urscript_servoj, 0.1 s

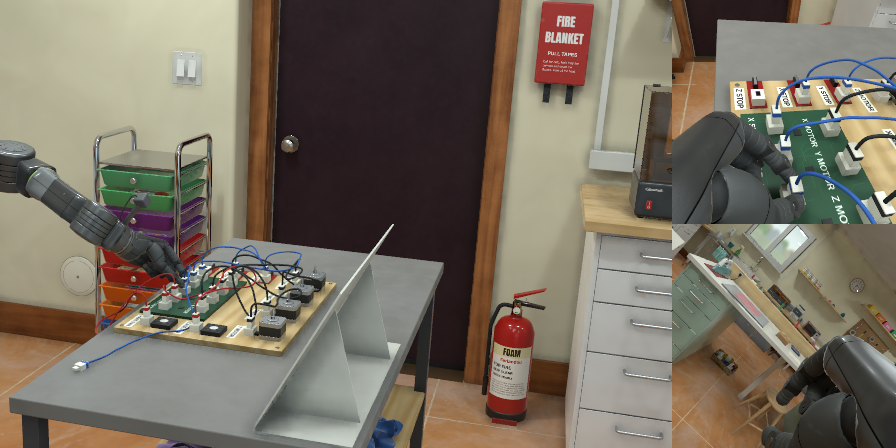R joints 143 68 -121 100 76 -36 25, 595 -353 1151, 55 0 -84, 81 25 53, 10, tips 15 29 124, 15 65 125, 6 43 74, -10 40 66, -21 39 59. L joints 96 74 -103 101 -146 77 -27, 548 534 906, 68 7 -73, 14 -99 3, 1, tips 16 -36 124, 19 -60 126, 7 -45 63, -10 -43 56, -22 -42 51. Torso joints 232. Base. Camera 1336 -1073 1498, -27 93 -25, 96 29 5
servoj([2.4886, 1.1952, -2.1094, 1.7517, 1.3279, -0.6362, 0.4411]) # right
rq_move(227) # right
set_thumb([0.015, 0.029, 0.124]) # right
set_index([0.015, 0.065, 0.125]) # right
set_middle([0.006, 0.043, 0.074]) # right
set_ring([-0.010, 0.040, 0.066]) # right
set_little([-0.021, 0.039, 0.059]) # right
servoj([1.6800, 1.2893, -1.7896, 1.7631, -2.5544, 1.3449, -0.4631]) # left
rq_move(252) # left
set_thumb([0.016, -0.036, 0.124]) # left
set_index([0.019, -0.060, 0.126]) # left
set_middle([0.007, -0.045, 0.063]) # left
set_ring([-0.010, -0.043, 0.056]) # left
set_little([-0.022, -0.042, 0.051]) # left
set_torso([0.232])
set_base([0.000, 0.000, 0.0000])

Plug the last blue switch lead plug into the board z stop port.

set_index([0.015, 0.066, 0.125]) # right
servoj([1.6822, 1.2894, -1.7876, 1.7643, -2.5541, 1.3467, -0.4649]) # left
set_index([0.019, -0.061, 0.126]) # left
set_ring([-0.010, -0.042, 0.057]) # left
set_little([-0.022, -0.041, 0.052]) # left
set_base([0.000, 0.000, 0.0001])
